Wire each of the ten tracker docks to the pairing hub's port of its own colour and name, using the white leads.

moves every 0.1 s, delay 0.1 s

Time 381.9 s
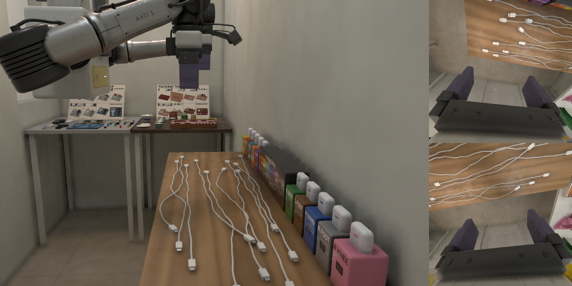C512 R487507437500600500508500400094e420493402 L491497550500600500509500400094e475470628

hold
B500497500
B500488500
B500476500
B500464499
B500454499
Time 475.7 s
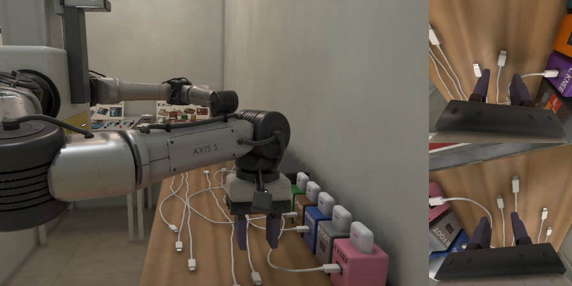C512 R519569375500600495401500489040e448525336 L509570523500600505599500485039e465520589

R498524499 L502524502
R498525499 L502524502
R499521499 L501520501
R500514499 L500514500
R500508500 L500508500
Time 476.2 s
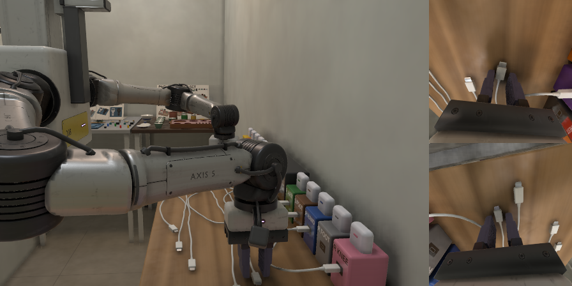C512 R518580375500600495401500489022e447528336 L509581523500600505599501485024e465525589

R500504500 L500503500
hold
R500502500500500500478 L500501500500500499476
hold
hold
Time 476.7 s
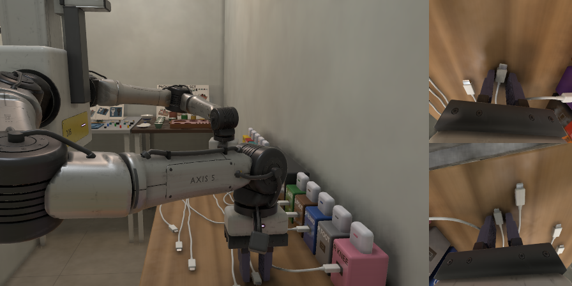C512 R518581375500600496401500489022e447528336 L509582523501600505599500485025e464525589

hold
hold
L501501500501499500500
hold
L501501500500500500500
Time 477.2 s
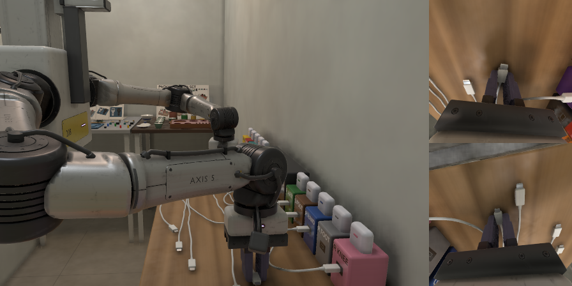C512 R518581375500600496401500489012e447528336 L509582523501600505599500485015e465525589

hold
hold
R500495500 L500496500
R500488501 L500491500
R501484501499498500500 L500483499500502500500
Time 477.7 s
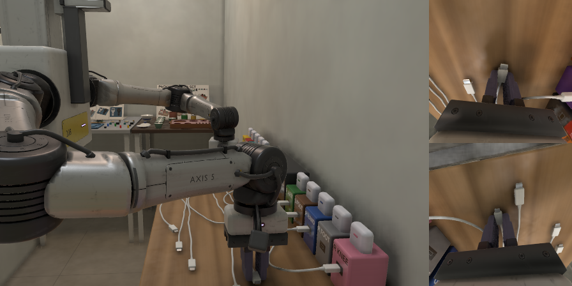C512 R518579375500600495401500489012e447528336 L509580523501600505599500485015e465525589

R501485502500494500500 L501477498500504500500
R500486502500489500500 L501471496500508500500
R500487502500485500500 L501469492500513500500e505481495
R500488501500482500500 L502472482500516500500
R500488501500481500500 L504477472500517500500
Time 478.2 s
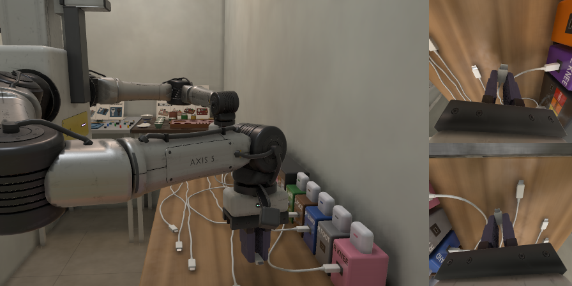C512 R518571376502600495405500468012e447525336 L510566519502600505595500467015e467517587

R501487501500481500500 L506487464500517500500
R501487502500481500500 L508495461500517500500
R502488502500481500500 L508499460500517500500
R503488503500481500500 L509500459500517500500
R505489503500481500500 L509500459500517500500
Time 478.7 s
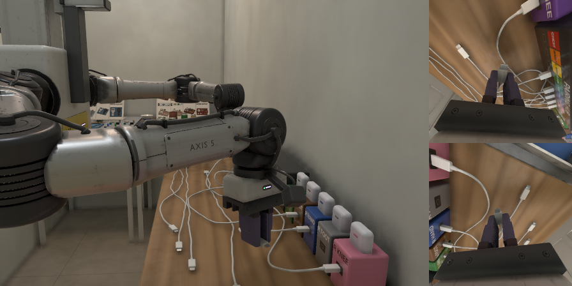C512 R519565377503600496422500437012e448524336 L514562499503600504580500440015e476515570

R507491503500481500500 L510500459500517500500
R509493503500481500500 L509500459500517499500
R510495503500481500500 L508501459500517499500
R511497503500481500500 L507501460500517500500
R512499503500481500500e510497506 L507500461499517500500
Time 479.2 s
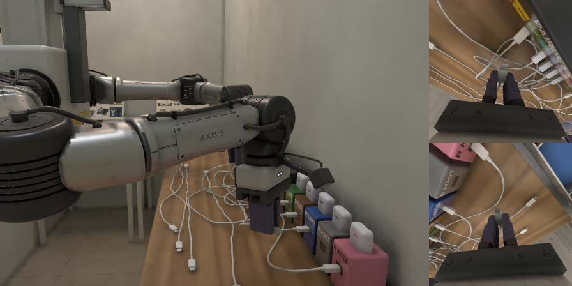C512 R523561379504600498449500414012e451523338 L519563477504600504557501418015e483515550

R513501503500481500500 L507500460499517500500
R513502502500481500500 L508500459500517500500
R512504502500481500500 L508500458500517499500
R511505502500482499500 L509500459500517499500
R510506502500481499500 L511503462500517499500
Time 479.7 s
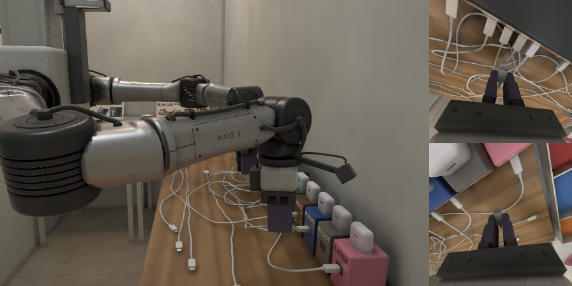C512 R530563380505600499482500402012e456523341 L523563455505600502528501404015e484515527

R510507501500481500500 L512507466500516500500
R510508500500484500500 L513512475499512500500
R509510500500487500500 L514516484499509499500
R509512501500493500500 L513517494
R510513502 L510514499
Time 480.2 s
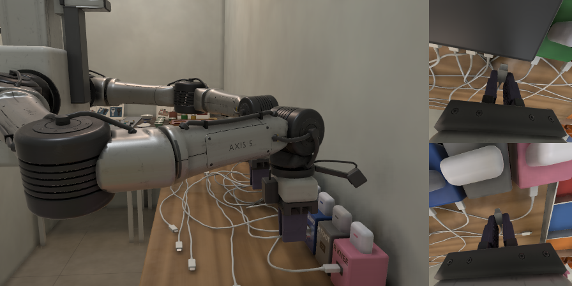C512 R535568380505600501508500400012e459525344 L530569443505600500508500400015e482519511

R509510501 L507509501500500500500
R506507501 L504506501
R503503501
hold
hold
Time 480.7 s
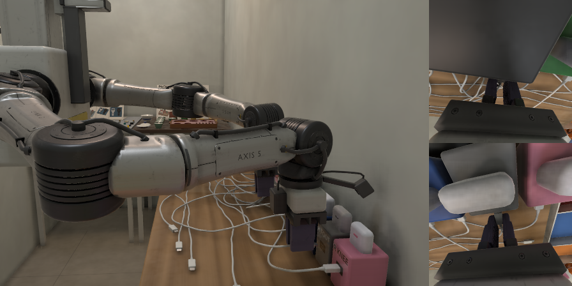C512 R538571381505600501508500400012e461527346 L532572443505600500508500400015e481520510

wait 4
R502501500499499500500 L502501500
R504501500 L505502501
R505502500 L506503501
R505502500 L506503500
R505503501 L505502500
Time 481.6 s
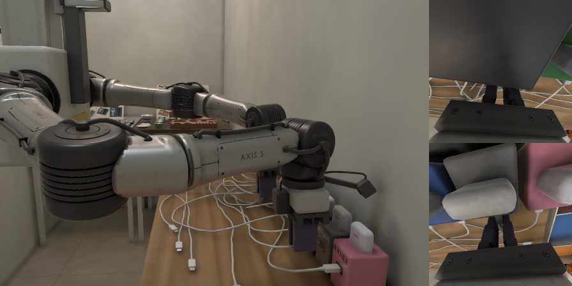C512 R539571381505600500509499400012e463527347 L534573444505600500508500400015e481521508

R505502501 L506501501
R505500501 L507500501
R506499501 L508499501
R508498501 L509498501
R510498501 L511497501
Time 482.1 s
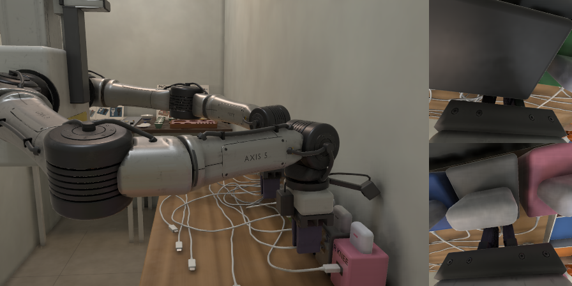C512 R541572381504600500508499400012e464527349 L536573444504600500508500400015e480521505

R511497501 L512497501
R511497500 L512497501
R509496500 L510497501
R508497500
R503498500 L505498500
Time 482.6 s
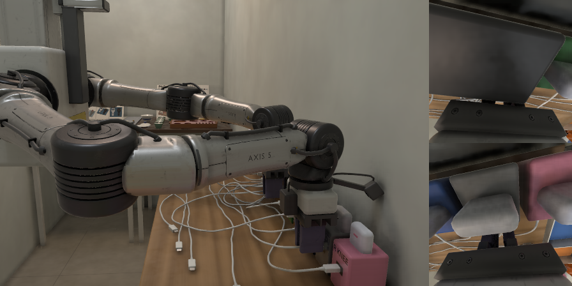C512 R542572381503600500509499400012e466527350 L537573444503600500508500400015e479521502

R498499500 L500500500
R497499500e494497494 L499500500
hold
hold
hold
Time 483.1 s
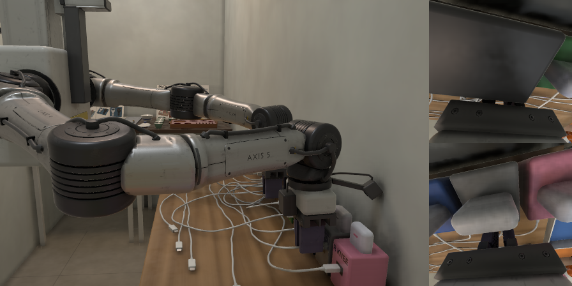C512 R542572381505600500508499400012e464527349 L537573444505600500508500400015e480521505

hold
R499500500500500500500
hold
hold
hold
R500500500
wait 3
R500500500500500500515 L499500500500500500514
R500500500500500500508 L499500500500500500506
hold
hold
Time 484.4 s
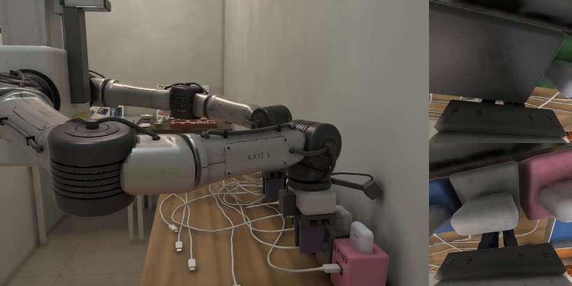C512 R542572381505600500508499400012e464527349 L537573444505600500508500400015e480521505

hold
hold
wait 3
R499500500 L500499500
R498498500 L500498500
R498493500 L499494500
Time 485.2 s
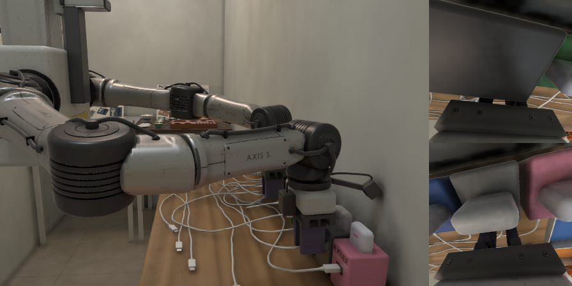C512 R541572381505600500508499400020e464527349 L537573444505600500508500400021e480521505

R498487500500500500520 L498487500500500500519
R497484499500501500500 L496479502500498500500
R496483499500502500500 L494474505500495500500
R494485498500507500500 L490475512500490500500
R492487498500512500500 L485479519500485500500
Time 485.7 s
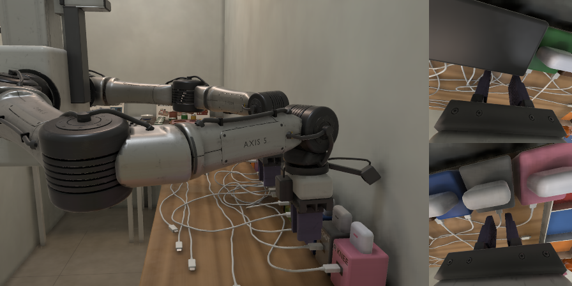C512 R539564381505600499504499400029e463524347 L534562446506600501516500401040e482515512

R491489497501516500500 L483487526500482501500
R490490496501519500500 L482494529500481501500
R489492495500520500500 L483499531500480501500
R488494495500520500500 L484500532500480500500
R487497494500519501500 L485500532500480500500
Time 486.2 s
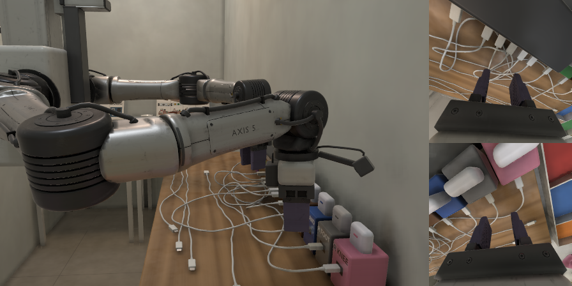C512 R534559378505600498470500405040e458523343 L525558461505600502549500413040e484513533

R486498494500519501500 L484500531500480501500
R487500494500520500500 L484500530500481501500
R487501494500520500500e489498492 L484500530500481501500
R486502493500519500500e488496491 L483500531501480501500
R486502494500519500500 L482500531501480501500
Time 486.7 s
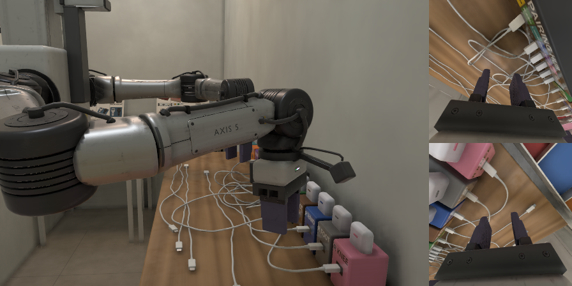C512 R527559375504600497439500421040e453522339 L516558478504600504576500435040e482512551

R486503494500520500500 L482499531500480500500
R486503494500520500500 L482498531500481500500
R487504494500519500500 L483500531500481501500
R487505494500519501500 L483503529500481501500
R487505493500519501500 L484505529500480500500
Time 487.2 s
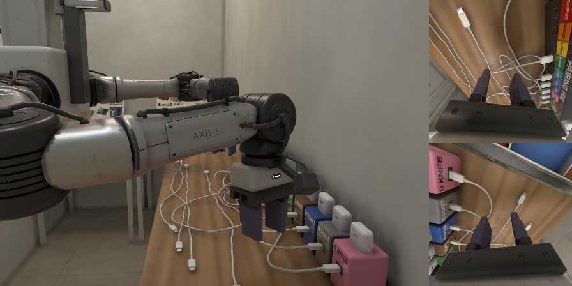C512 R520561372502600495414500448040e447522335 L506558494502600505594500466040e477513568

R488506494500519500500 L485508529500480500500
R488506494500520500500 L485512529500481501500
R488507494500520500500 L485515528500481501500
R488508495500518500500 L486516525500482500500
R489508496500515500500 L487515522500484500500
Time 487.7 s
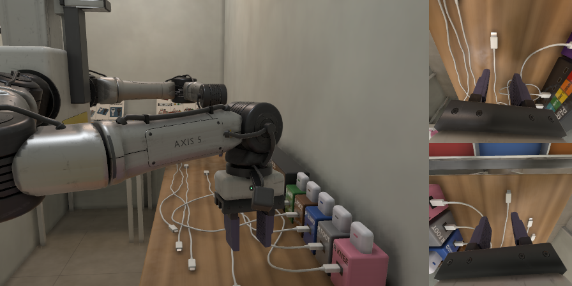C512 R513565369501600495402500481040e441522332 L498564509500600505600500501040e469517583

R491507496500510500500 L490512516501489500500
R493505497 L494507510
R496503498500501500500 L498504504
R498501499
L500500500
